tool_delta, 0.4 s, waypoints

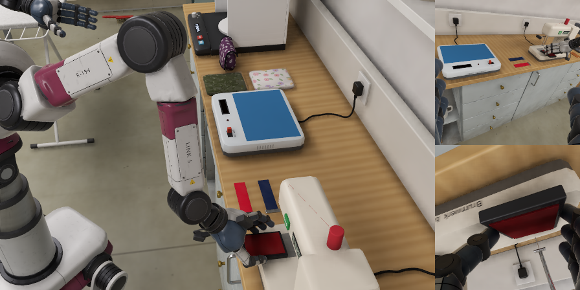R 88 837 650, 65 76 8, 9 -17 98, 66, tips 0 -18 148, 23 61 148, 0 65 147, -23 65 147. L -419 573 1266, 89 24 -40, -37 -14 -92, 126, tips 0 76 145, 23 -74 147, 0 -74 147, -23 -74 147. Camera 920, -1 63 78, 100 1 0

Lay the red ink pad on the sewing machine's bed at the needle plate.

R484508521500498500485t500510497i500481503m500500500r500500500 L500499500
